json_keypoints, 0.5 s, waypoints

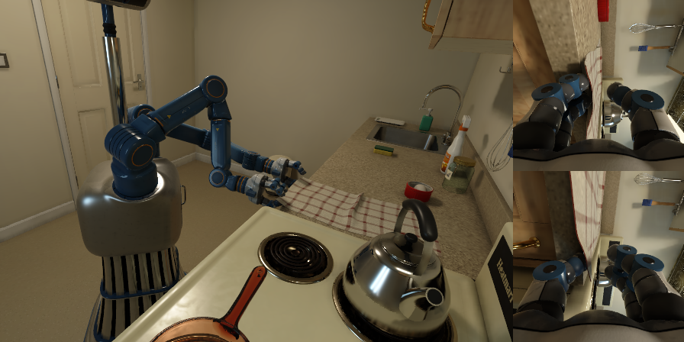R 491 -295 19, 81 -58 -7, 6 -5 100, 20, tips 0 -23 116, 15 20 118, -15 19 118. L 630 -153 18, 74 -67 -7, 5 -4 100, 20, tips 0 22 116, 15 -21 118, -15 -21 118. Camera 157 -1069 471, 28 87 -40, 96 -27 8
{"right": {"points": [394.4, -224.5, 27.5, 490.2, -293.8, -1.2, 492.5, -295.6, 38.3], "thumb": [0.0, -22.9, 116.5], "index": [15.2, 19.5, 118.0], "middle": [-15.4, 19.2, 118.0]}, "left": {"points": [541.7, -72.7, 25.7, 631.1, -154.3, 37.8, 629.1, -152.6, -2.3], "thumb": [0.0, 22.1, 115.9], "index": [15.2, -20.7, 117.9], "middle": [-15.2, -20.7, 117.9]}}

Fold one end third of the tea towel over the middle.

{"right": {"points": [395.4, -225.5, 27.4, 491.7, -295.3, 8.4, 492.9, -296.2, 29.4], "thumb": [0.0, -14.0, 115.6], "index": [15.2, 9.1, 120.0], "middle": [-15.4, 7.7, 119.1]}, "left": {"points": [541.8, -72.9, 25.6, 630.8, -154.1, 28.6, 629.7, -153.1, 6.6], "thumb": [0.0, 13.1, 116.0], "index": [15.2, -10.2, 119.9], "middle": [-15.2, -10.2, 120.0]}}
